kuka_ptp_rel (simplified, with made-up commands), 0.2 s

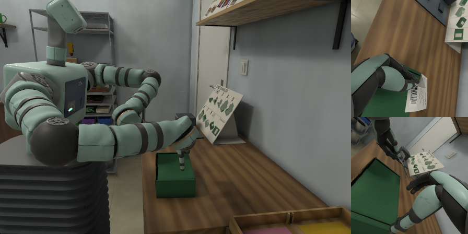R joints 62 67 -57 94 142 -56 -46, 520 -167 938, 5 31 -95, 19 93 31, 68, tips 9 -10 103, 18 71 105, 4 71 105. L joints 99 14 -94 103 106 -141 -34, 467 -11 943, 98 4 -20, 19 -57 80, 0, tips 12 -37 105, 19 -38 104, 4 -38 105. Torso joints 231. Camera 490 -896 1276, 0 96 -27, 100 1 2

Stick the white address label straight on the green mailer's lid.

R: PTP_REL {A1 0.21, A2 0.02, A3 -0.03, A4 0.05, A5 -0.05, A6 -0.03, A7 0.21}
R: GRIP(68.4)
L: PTP_REL {A1 1.29, A2 -4.32, A3 -0.53, A4 -5.01, A5 0.26, A6 1.70, A7 -2.26}
SET_torso({t1 -0.9})
